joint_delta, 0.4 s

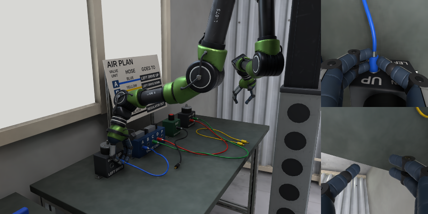R joints 58 -23 115 -32 -81 -81, 201 -487 162, 26 -14 -96, 84 52 15, 45, tips 0 -32 146, 12 31 147, -12 30 146. L joints 1 5 71 -35 -76 -89, 469 277 54, -5 -10 -99, 10 99 -10, 7, tips 0 11 144, 12 -12 146, -12 -13 146. Torso joints 830. Base. Camera -157 1009 516, 50 -83 -25, -86 -51 -2

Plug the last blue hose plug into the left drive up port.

R500500500500501500499t500500500i500500500m500500500 L500488513500504506493t500479489i500518492m500519491 B501500500
